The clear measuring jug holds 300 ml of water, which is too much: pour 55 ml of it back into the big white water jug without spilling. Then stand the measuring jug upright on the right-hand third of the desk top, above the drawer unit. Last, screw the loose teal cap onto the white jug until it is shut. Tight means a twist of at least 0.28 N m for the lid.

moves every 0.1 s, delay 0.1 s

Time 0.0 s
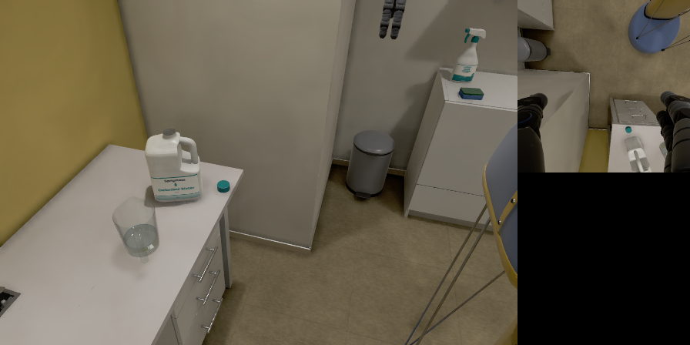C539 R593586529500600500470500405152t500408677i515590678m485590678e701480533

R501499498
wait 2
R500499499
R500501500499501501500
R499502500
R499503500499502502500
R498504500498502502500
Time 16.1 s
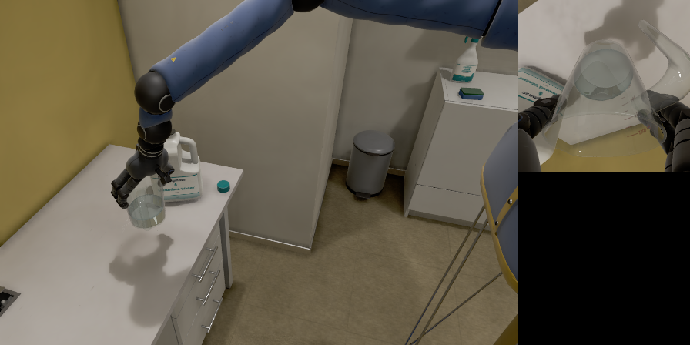C539 R418675453468593517427487433103t500436676i515563678m485561678e529550493

R521471518485507496500e524493540
R521472518485506496500e525493538
R521472519485506496500
R518472522485505497500
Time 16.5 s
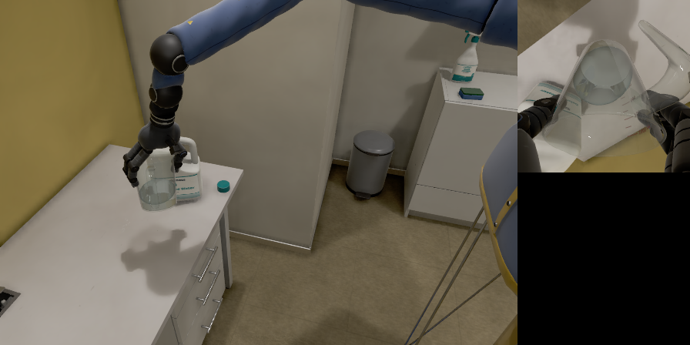C539 R426664461473596500420478444103t500436676i515562678m485561678e540546511

R514475525485504497500
R507479529484503497500
R501481531485501497500
R499484530486500498500e514507516
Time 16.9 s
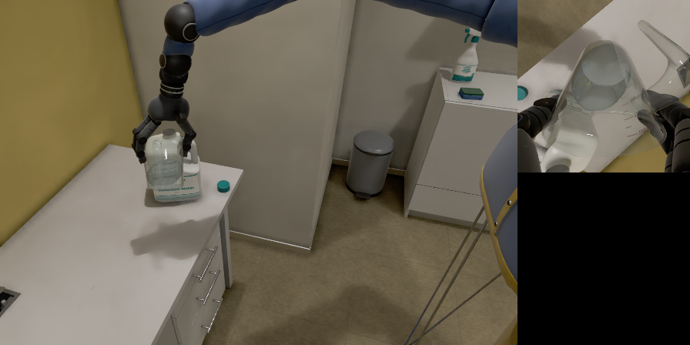C539 R430656472477595481417470453103t500436676i515562678m485561678e551548524

R498485526487500499500e511506512
R499487523489500499500e507507508
R500489520491500499500e504508505
R500490517492500499500e502506503
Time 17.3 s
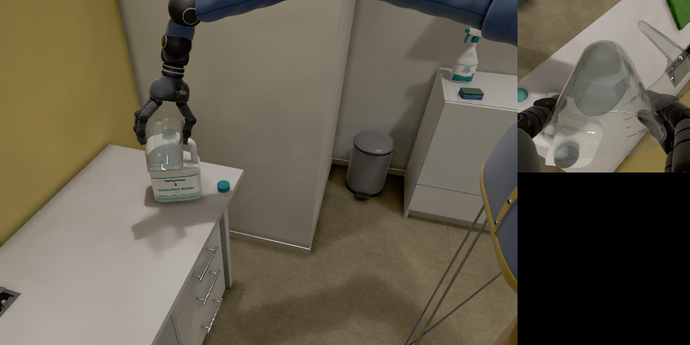C539 R429651483478591466417464458103t500436676i515562678m485561678e556549528

R500493513493500500500
R500492509495500500500
R501493506
R501495502498501500500
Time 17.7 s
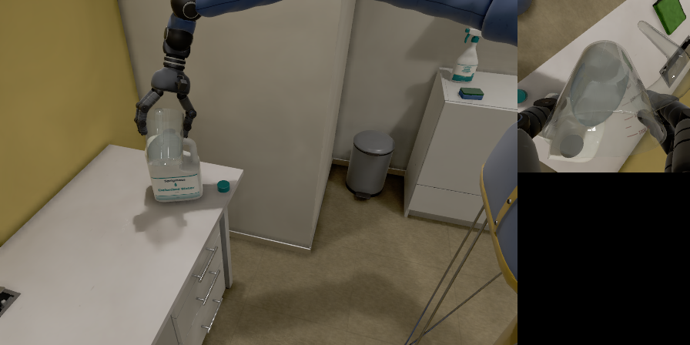C539 R429649487478589460417462460103t500436676i515562678m485561678e557550530

hold
R501498499
hold
hold
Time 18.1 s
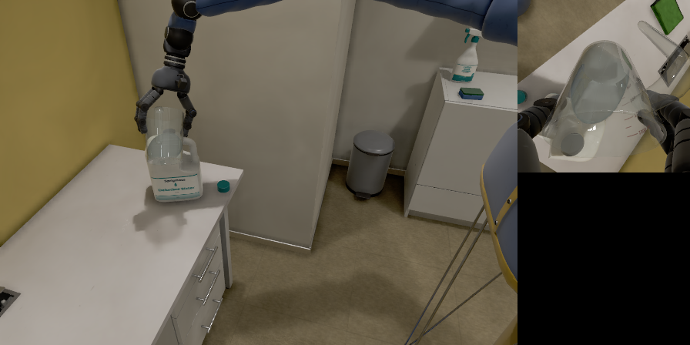C539 R429649488478588459416461461103t500436676i515562678m485561678e558550530

hold
hold
hold
hold
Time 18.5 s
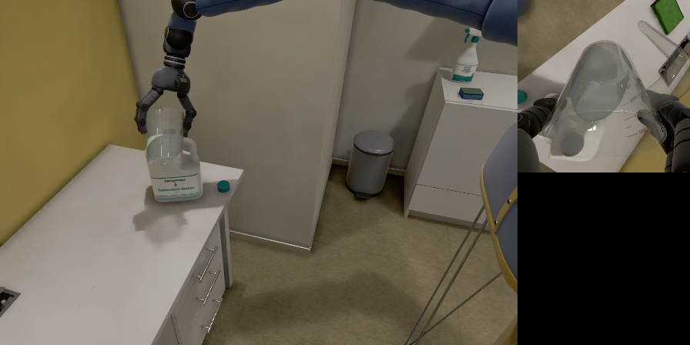C539 R429649488478589459416461461103t500436676i515562678m485561678e558550530

hold
hold
hold
hold
